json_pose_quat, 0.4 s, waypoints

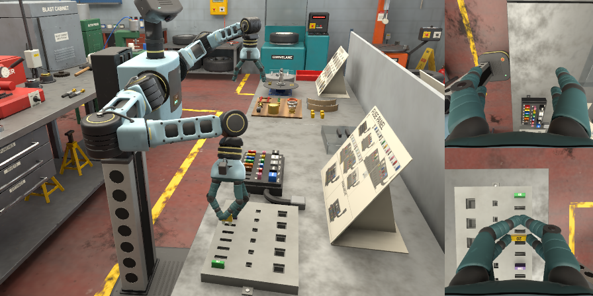R 338 -524 978, -4 -43 -90, -99 10 0, 0, tips 19 -2 130, 19 6 132, -19 19 131, -19 -20 130. L 381 308 1129, 0 0 -100, 99 -11 0, 112, tips 19 66 131, 19 -66 131, -19 -66 131, -19 66 131. Base. Camera 396 -1248 1473, -8 91 -40, 100 8 -1
{"right": {"position": [0.338, -0.524, 0.978], "rotation": [0.163, 0.652, -0.725, 0.148], "gripper": 0.000, "thumb": [0.019, -0.002, 0.130], "index": [0.019, 0.006, 0.132], "middle": [-0.019, 0.019, 0.131], "ring": [-0.019, -0.020, 0.130]}, "left": {"position": [0.381, 0.308, 1.129], "rotation": [0.003, -0.745, -0.667, 0.000], "gripper": 0.112, "thumb": [0.019, 0.066, 0.131], "index": [0.019, -0.066, 0.131], "middle": [-0.019, -0.066, 0.131], "ring": [-0.019, 0.066, 0.131]}, "base": [0.000, 0.000, 0.000]}

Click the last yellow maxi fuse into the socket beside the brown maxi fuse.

{"right": {"position": [0.353, -0.412, 0.979], "rotation": [0.164, 0.653, -0.726, 0.144], "thumb": [0.019, 0.024, 0.111], "index": [0.019, -0.035, 0.097], "middle": [-0.019, -0.022, 0.104], "ring": [-0.019, 0.020, 0.105]}, "left": {"rotation": [0.002, -0.745, -0.667, 0.001]}}
